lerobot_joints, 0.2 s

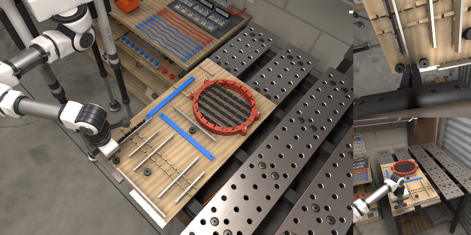R joints 76 99 -82 115 -79 93 -60, 661 -135 32, 0 -1 -100, 99 16 0, 4. Torso joints 639. Base. Camera 1077 -176 859, -41 32 -85, 60 80 1
{"j1.pos": 75.6, "j2.pos": 99.2, "j3.pos": -82.4, "j4.pos": 114.5, "j5.pos": -79.1, "j6.pos": 93.5, "j7.pos": -59.6, "grip.pos": 3, "t1.pos": 638.7, "forward.pos": 0.0, "left.pos": 0.0, "turn_left.pos": 0.0}

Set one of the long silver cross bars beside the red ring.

{"j1.pos": 75.9, "j2.pos": 99.9, "j3.pos": -81.2, "j4.pos": 114.7, "j5.pos": -78.3, "j6.pos": 94.1, "j7.pos": -59.5, "grip.pos": 0, "t1.pos": 639.7, "forward.pos": 0.0, "left.pos": 0.0, "turn_left.pos": 0.0}
